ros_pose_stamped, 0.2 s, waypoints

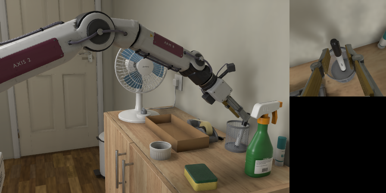R 81 -887 133, -8 -74 -67, -99 11 0, 36. Camera -660 -223 409, 91 -36 -22, -36 -93 1
pose: {position: {x: 0.0808, y: -0.8873, z: 0.1330}, orientation: {x: 0.610, y: -0.679, z: 0.273, w: 0.303}}
gripper: {position: 0.0364}

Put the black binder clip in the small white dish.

pose: {position: {x: 0.0825, y: -0.8830, z: 0.1370}, orientation: {x: 0.610, y: -0.679, z: 0.274, w: 0.303}}
